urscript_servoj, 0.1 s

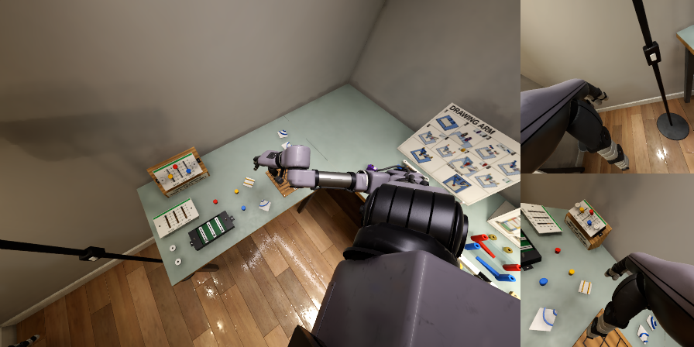R joints -29 45 132 16 -62 39, 361 -383 202, 0 0 -100, 100 -9 0, 92, tips 15 -7 124, 25 98 127, 5 102 125, -11 40 67, -27 37 60. L joints 23 23 87 24 -73 -1, 592 424 212, 0 0 -100, -100 0 0, 96, tips 15 12 123, 26 -105 124, 5 -106 125, -16 -106 122, -40 -102 103. Torso joints 647. Base. Camera 193 -55 881, 24 -40 -88, -86 -52 0
servoj([-0.5111, 0.7881, 2.3031, 0.2838, -1.0879, 0.6770]) # right
rq_move(11) # right
set_thumb([0.015, -0.007, 0.124]) # right
set_index([0.025, 0.098, 0.127]) # right
set_middle([0.005, 0.102, 0.125]) # right
set_ring([-0.011, 0.040, 0.067]) # right
set_little([-0.027, 0.037, 0.060]) # right
servoj([0.3944, 0.4058, 1.5213, 0.4109, -1.2736, -0.0203]) # left
rq_move(0) # left
set_thumb([0.015, 0.012, 0.123]) # left
set_index([0.026, -0.105, 0.124]) # left
set_middle([0.005, -0.106, 0.125]) # left
set_ring([-0.016, -0.106, 0.122]) # left
set_little([-0.040, -0.102, 0.103]) # left
set_torso([0.647])
set_base([0.000, 0.000, 0.0000])

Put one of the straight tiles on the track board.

servoj([-0.3575, 0.4837, 2.2018, 0.1031, -1.2380, 0.6125]) # right
rq_move(53) # right
set_thumb([0.015, 0.003, 0.124]) # right
set_index([0.024, 0.092, 0.126]) # right
set_middle([0.005, 0.091, 0.125]) # right
set_ring([-0.011, 0.039, 0.067]) # right
set_base([0.000, 0.000, 0.0002])
